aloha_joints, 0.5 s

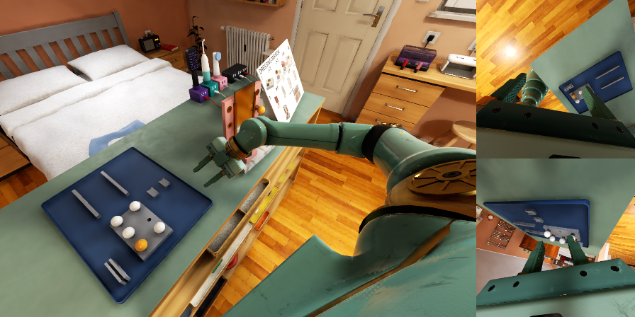R joints 44 58 -57 105 -96 50 83, 467 -172 115, 26 73 -63, -88 -10 -47, 44. L joints 130 72 -96 112 -127 144 -134, 370 369 394, 1 1 -100, 87 -50 0, 110. Torso joints 381. Base. Head -36 47. Camera 116 -47 577, 55 -40 -73, -59 -81 0
[2.265, 1.254, -1.675, 1.947, -2.209, 2.510, -2.334, 1.00, 0.766, 1.008, -0.991, 1.840, -1.684, 0.878, 1.456, 0.40, 0.381, 0.000, 0.000, 0.000, -0.627, 0.821]

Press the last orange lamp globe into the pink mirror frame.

[2.265, 1.255, -1.674, 1.948, -2.208, 2.510, -2.334, 1.00, 1.155, 0.476, -1.326, 1.526, -1.910, 1.457, 1.572, 0.40, 0.381, 0.000, 0.000, 0.000, -0.626, 0.821]
